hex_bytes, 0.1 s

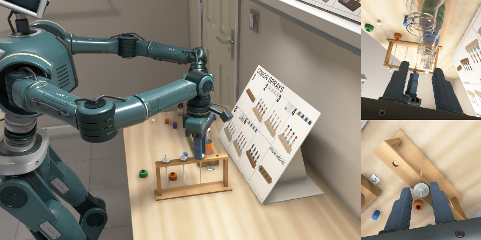R 33 592 1006, 0 100 0, -35 0 -94, 27. L 39 578 1298, -4 58 -81, 100 0 -5, 34. Base. Camera 1575, -2 44 90, 100 4 0

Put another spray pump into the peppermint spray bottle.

800800800800800800C20800800800800800800B03800800800
